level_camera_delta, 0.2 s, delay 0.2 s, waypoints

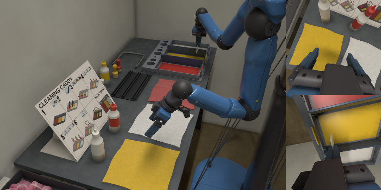R 390 765 1776, 2 100 5, -95 0 32, 4. L 34 729 854, -49 86 9, 19 0 98, 94. Base. Camera 1708, 0 56 83, 100 0 0

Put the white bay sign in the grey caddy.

R563500564504500499496 L500500500500500500500 B500500500
